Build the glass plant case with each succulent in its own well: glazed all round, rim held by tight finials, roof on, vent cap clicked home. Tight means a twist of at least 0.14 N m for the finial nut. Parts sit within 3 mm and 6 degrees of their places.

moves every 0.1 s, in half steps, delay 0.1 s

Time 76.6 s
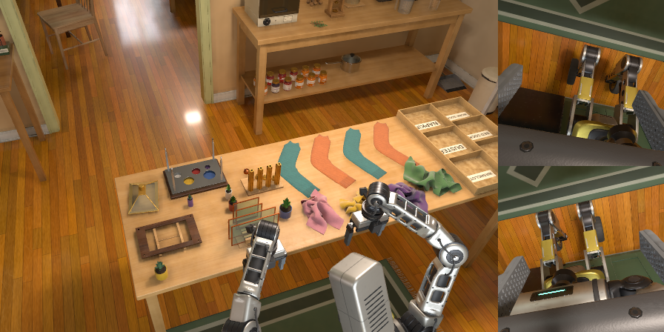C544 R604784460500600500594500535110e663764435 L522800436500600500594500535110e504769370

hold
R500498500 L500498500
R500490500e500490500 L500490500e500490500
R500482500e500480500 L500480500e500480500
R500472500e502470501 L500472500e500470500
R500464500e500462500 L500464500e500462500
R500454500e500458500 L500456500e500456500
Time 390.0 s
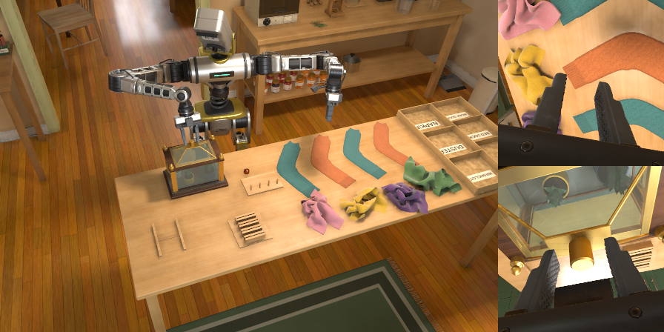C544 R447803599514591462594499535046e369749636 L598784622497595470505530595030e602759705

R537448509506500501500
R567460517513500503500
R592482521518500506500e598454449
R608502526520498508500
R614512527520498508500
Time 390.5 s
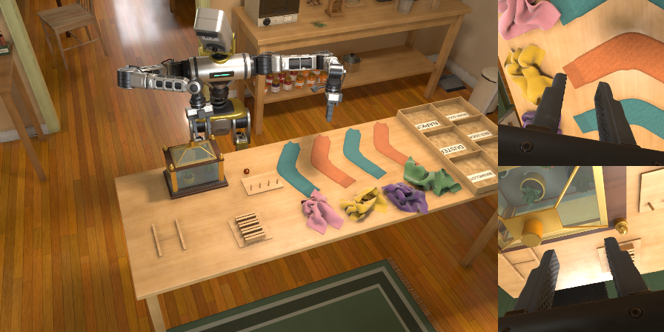C544 R463794603512595472594499535046e381741630 L598785622497595470505530595030e602759705

R612520528520500508500
R605534525520500506500
R595554523518500506500
R577578518513500505500
R560596514511500502500
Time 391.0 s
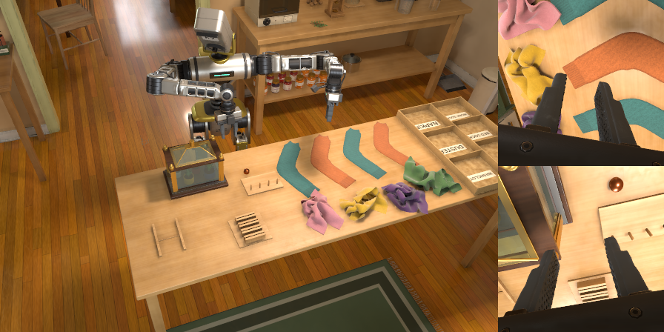C544 R490803610504599489594500535046e413740619 L598784622497595470505530595030e602759705

R545608509508500500500e556550486
R537610509506500501500e551554489
R534612507505498503500
R536612507506498501500
R534608507506500501500
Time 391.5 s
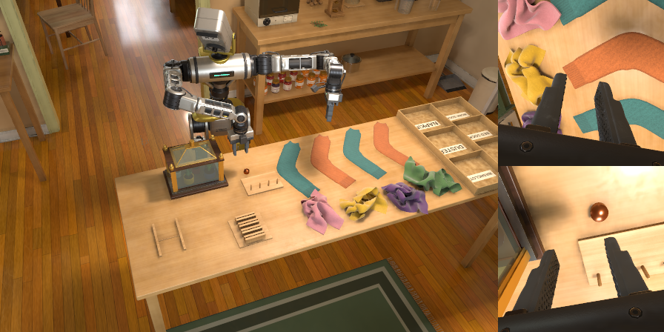C544 R502832613501600497594500535046e430755615 L598784622497595470505530595030e602759705

R530598508504500501500
R524576505502500502500
R515550503502500500500
R506522501
R502506500500500500500
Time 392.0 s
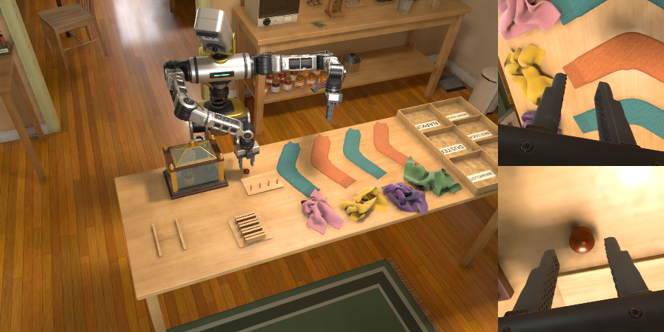C544 R508852614500600500594499535046e441770617 L598785622497595470505530595030e602759705

hold
hold
R500520500
R502540498
R502544498
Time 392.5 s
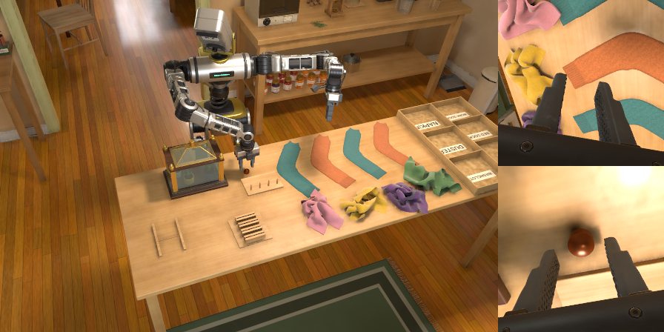C544 R508855614500600500594500535046e442771617 L598784622497595470505530595030e602759705

R502536498
R500520500
hold
R500500500
hold
R500500500500500500460
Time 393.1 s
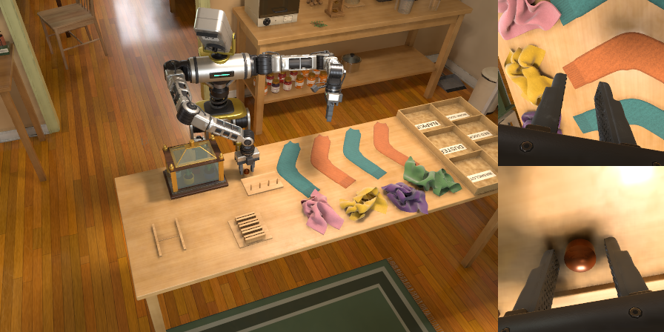C544 R509861614500600500594500535046e443776618 L598784622497595470505530595030e602759705

R500500500500500500460
R500500500500500500471
hold
R500494500
R496472499
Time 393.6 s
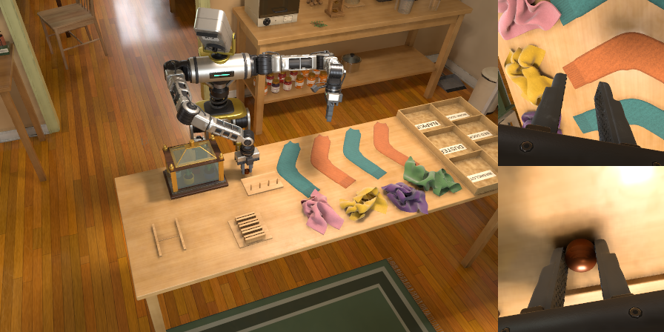C544 R509861614500600500594500535028e443776618 L598784622497595470505530595030e602759705

R489442498
R478412494
R466392493
R461382492
R460380492e449426499
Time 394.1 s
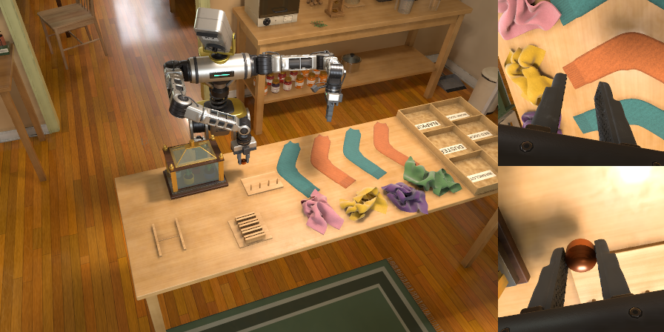C544 R504844613501600500594499535028e436765615 L598785622497595470505530595030e602759705

R459380490e450426504
R459382490
R448386488
R434396485
R414416481
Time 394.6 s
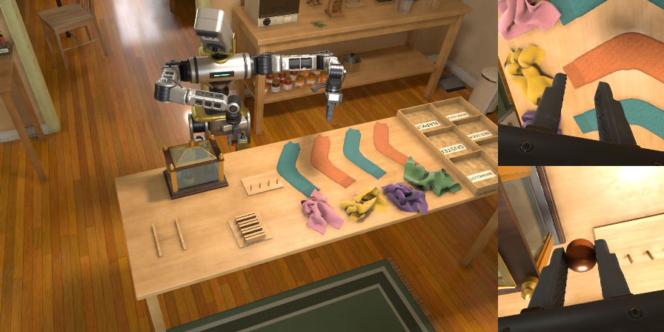C544 R491810610501600500594499535028e421747616 L598785622497595470505530595030e602759705

R399436476
R388456473502502502500
R382470472
R380476472
R386482475
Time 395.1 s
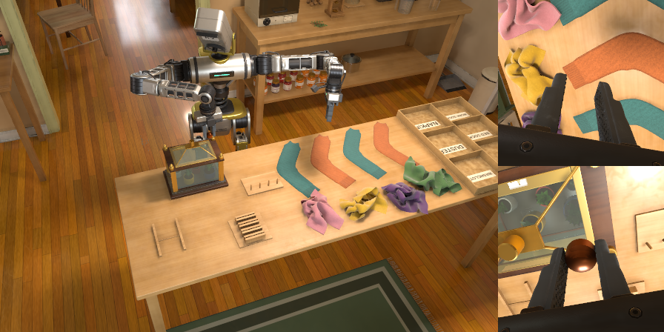C544 R463796603501600501594499534028e396742622 L598785622497595470505530595030e602759705

R416500481
R450516488
R480518494e485504507
hold
R500500500
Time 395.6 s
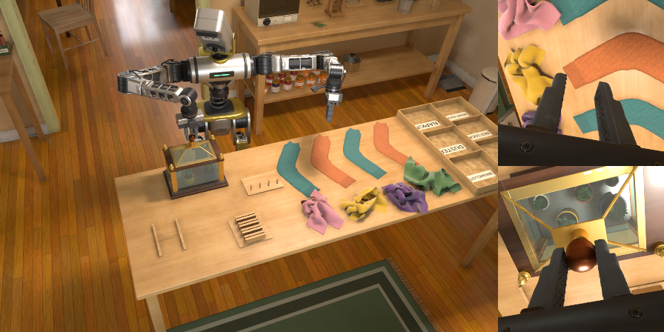C544 R447797600500600501594499534028e381745628 L598784622497595470505530595030e602759705

hold
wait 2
R500502500
R500508498
R498512498500500498500
R498512498
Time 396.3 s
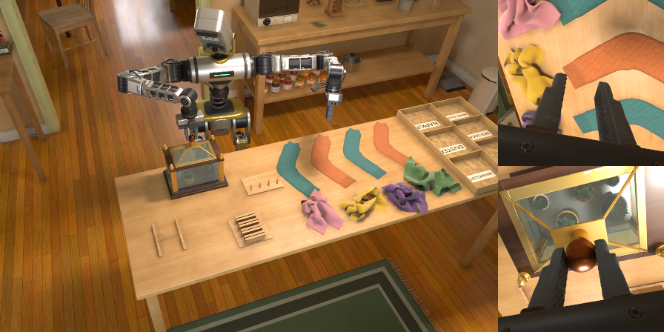C544 R447798599500600501594500534028e381745628 L598784622497595470505530595030e602759705

R498510500
R500512500
R500512500
R500512500
R500512500
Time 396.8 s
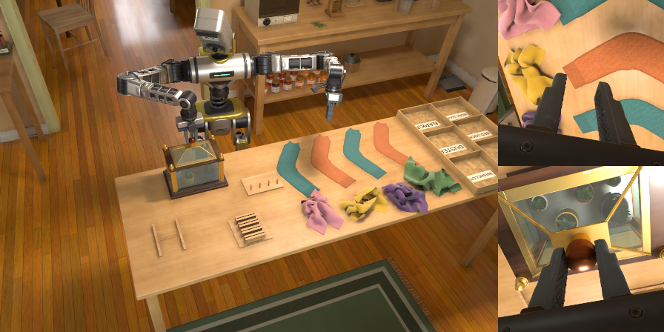C544 R447801599501600501594499534028e380747628 L598784622497595470505530595030e602759705

R500512500
R500510500
R500514500
R500520500
R500522500
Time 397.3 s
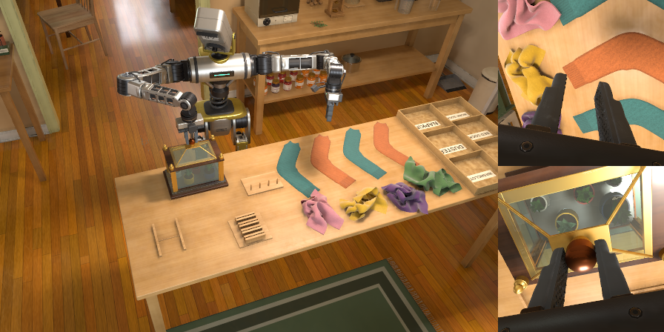C544 R447802599501600500594499534028e380748628 L598784622497595470505530595030e602759705

hold
hold
R500518500
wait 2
R500512500
R500504500
R500498500
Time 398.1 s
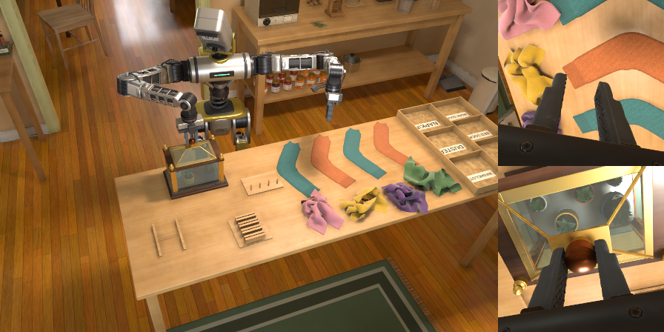C544 R447803599501600500594499534028e380748628 L598785622497595470505530595030e602759705

R500492500
hold
hold
hold
R500500500
R500504500
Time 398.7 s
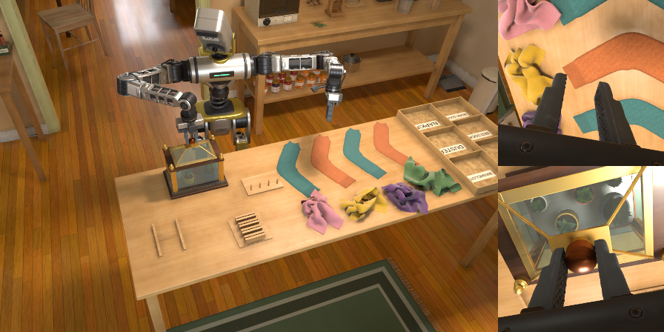C544 R447802599501600501594499534028e380748628 L598784622497595470505530595030e602759705

hold
hold
hold
R500500500500500500514
R500500500500500500512
hold
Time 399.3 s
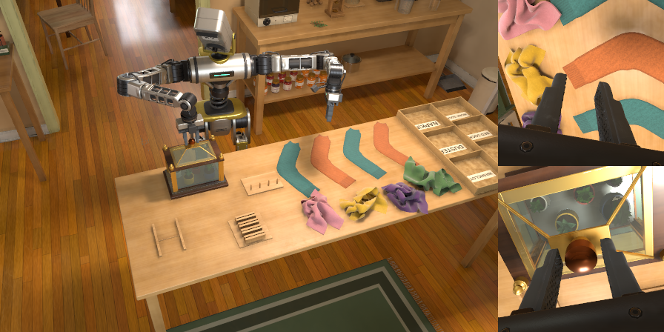C544 R447803599501600501594499534042e380748628 L598784622497595470505530595030e602759705

hold
R500488500
R500464500
R485448495500506498500
R456446487497516495500
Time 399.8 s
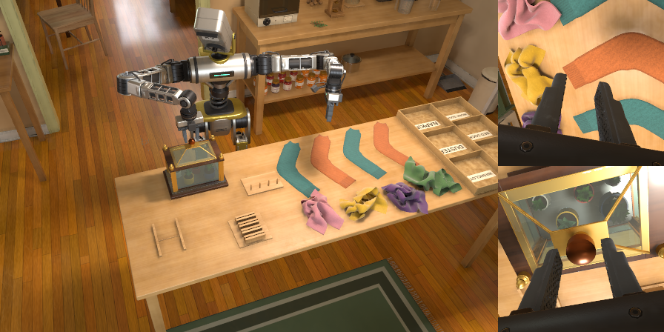C544 R447798599501600500594499534040e380747628 L598784622497595470505530595030e602759705

R426456477494524491500
R406472471493532487500e432512555
R395484467491534488500e431522560
R393488465491536488500e439526558
R393488465490536490500e446528556
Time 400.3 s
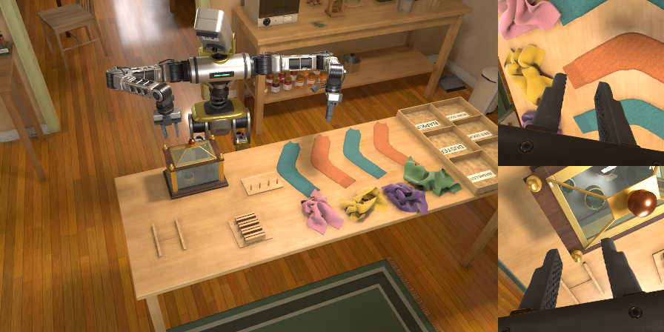C544 R428789593509599494599491512040e366749639 L598785622497595470505530595030e602759705

R392488463490536490500e456526552
R395488465488534490500
R395486465488534492500
R408488470489530494500
R430492476491524496500
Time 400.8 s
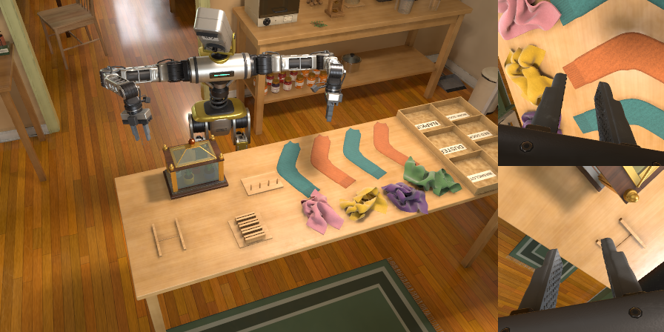C544 R396786583515597479596481479040e355756653 L598784622497595470505530595030e602759705

R458496484493514497500
R482498494
R498498498500502500500
hold
hold
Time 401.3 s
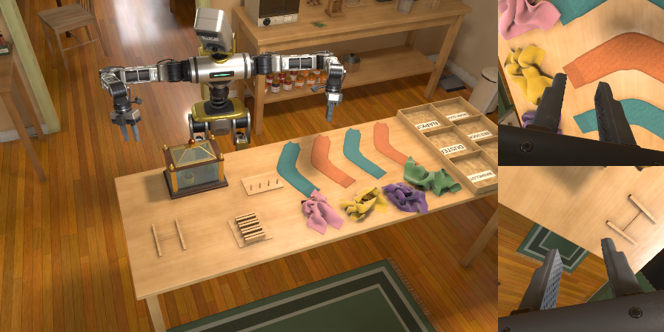C544 R389785580515595474593478471040e353758656 L598784622497595470505530595030e602759705

hold
hold
hold
hold
hold
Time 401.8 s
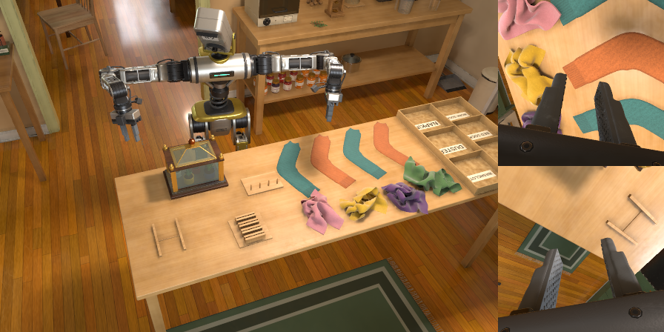C544 R389785580515595474593478471040e353758656 L598784622497595470505530595030e602759705

hold
hold
hold
hold
hold
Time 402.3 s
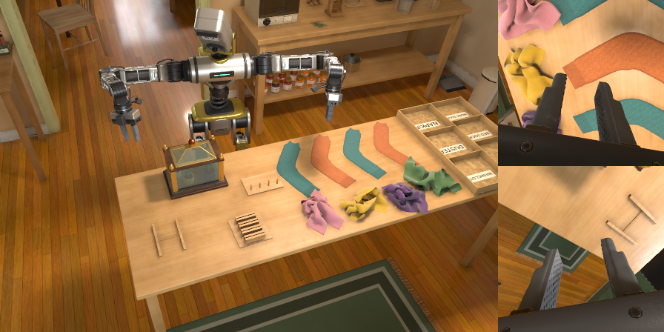C544 R389785580515595474593478471040e353758656 L598784622497595470505530595030e602759705

done
